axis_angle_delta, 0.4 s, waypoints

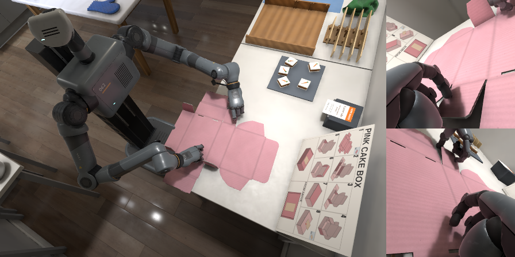R 529 -107 806, 8 11 -99, 54 83 13, 28, tips 17 16 107, 27 78 108, 6 44 75, -13 40 67. L 612 181 807, 15 -19 -97, -58 78 -24, 29, tips 17 -15 108, 27 -77 109, 6 -44 75, -13 -40 67. Base. Camera 808 -326 1768, -33 32 -89, 88 44 -17

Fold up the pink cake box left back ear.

right position: 0.0 0.0 -0.7; rotation: 1.00 -0.08 0.06 0.8; gripper: 3.0; thumb: 0.0 -0.1 0.1; index: 0.0 0.0 0.0; middle: 0.0 0.0 0.0; ring: 0.0 0.0 0.1
left position: 0.5 -0.9 0.0; rotation: 0.47 0.88 0.06 0.1; gripper: 2.9; thumb: 0.0 0.0 0.0; index: 0.0 -0.1 0.0; middle: 0.0 0.0 0.0; ring: 0.0 0.0 0.0
base: 0.0 0.0 0.0
